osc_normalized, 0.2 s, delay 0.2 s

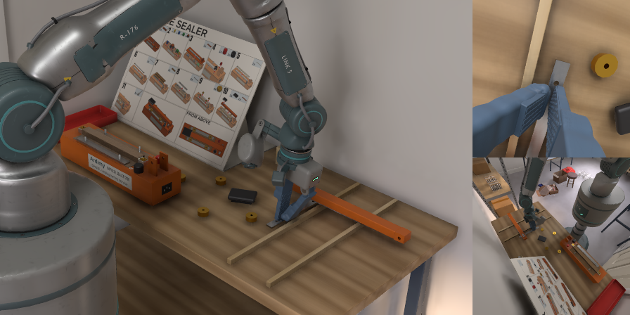R 583 -47 16, -1 12 -99, -10 99 12, 4. Base. Camera -418 -1043 895, 58 67 -47, 77 -64 4

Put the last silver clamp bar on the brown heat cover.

[-0.160, -0.019, 0.000, 0.000, 0.000, 0.000, 0.84, 0.000, 0.000, 0.000]
